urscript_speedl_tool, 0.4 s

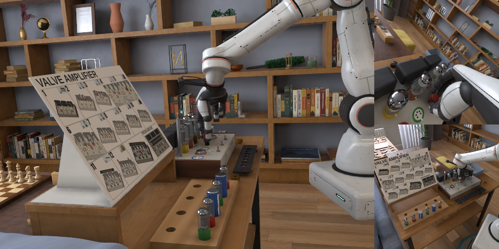R 52 300 1290, 0 100 0, -11 0 99, 24, tips 21 43 177, 33 88 178, 9 89 178, -14 57 94, -30 56 84. Base. Camera 1178, -1 20 98, 100 6 0

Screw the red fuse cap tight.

speedl(in_tool([0.000, 0.000, 0.000, 0.00, 0.00, 0.00]), a=5)
rq_move(224)
set_thumb([0.000, -0.006, 0.000])
set_index([0.000, -0.013, -0.001])
set_middle([0.000, -0.019, 0.000])
set_ring([0.000, 0.000, 0.000])
set_little([0.000, 0.000, 0.000])
set_base([0.000, 0.000, 0.000])
